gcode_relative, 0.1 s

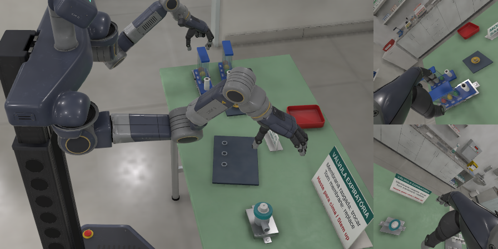R 619 -253 1226, 0 0 -100, 100 0 0, 96, tips 15 -12 123, 21 106 124, 4 106 125, -13 107 122, -28 104 102. L 407 541 1010, -1 -1 -100, -97 -23 1, 57, tips 14 -11 124, 24 -83 126, 6 -83 126, -10 -40 66, -21 -39 59. Base. Camera 409 -1283 2204, -2 75 -66, 100 2 0

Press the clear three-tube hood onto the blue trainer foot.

T2 G91 G1 X-3.5 Y-6.0 Z5.2 A0.0 B0.0 C0.0 S56.6
